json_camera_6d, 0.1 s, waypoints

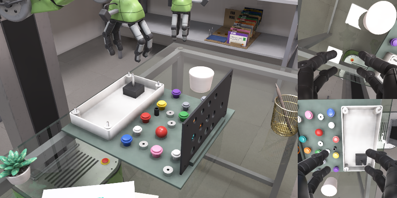R -57 -132 794, 3 84 55, -84 -28 47, 70, tips 18 -43 147, 18 43 147, -18 43 147, -18 -43 147. L 119 -240 1060, 2 84 55, -23 54 -81, 39, tips 18 28 147, 18 -27 146, -18 -27 146, -18 27 146. Base. Camera 551, -2 -84 -55
{"right": {"position": [-0.057, -0.132, 0.794], "rotation": [-0.545, 0.471, -0.693, -0.838, -0.281, 0.468], "gripper": 0.070, "thumb": [0.018, -0.043, 0.147], "index": [0.018, 0.043, 0.147], "middle": [-0.018, 0.043, 0.147], "ring": [-0.018, -0.043, 0.147]}, "left": {"position": [0.119, -0.240, 1.060], "rotation": [0.973, 0.108, -0.205, -0.231, 0.539, -0.810], "gripper": 0.039, "thumb": [0.018, 0.028, 0.147], "index": [0.018, -0.027, 0.146], "middle": [-0.018, -0.027, 0.146], "ring": [-0.018, 0.027, 0.146]}, "base": [0.000, 0.000, 0.000]}

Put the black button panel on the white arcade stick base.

{"right": {"position": [-0.056, -0.099, 0.816], "rotation": [-0.545, 0.471, -0.694, -0.838, -0.281, 0.467], "gripper": 0.070, "thumb": [0.018, -0.043, 0.147], "index": [0.018, 0.043, 0.147], "middle": [-0.018, 0.043, 0.147], "ring": [-0.018, -0.043, 0.147]}, "left": {"position": [0.120, -0.207, 1.082], "rotation": [0.971, 0.109, -0.213, -0.238, 0.534, -0.811], "gripper": 0.039, "thumb": [0.018, 0.028, 0.147], "index": [0.018, -0.028, 0.146], "middle": [-0.018, -0.028, 0.146], "ring": [-0.018, 0.028, 0.146]}, "base": [0.000, 0.000, 0.000]}
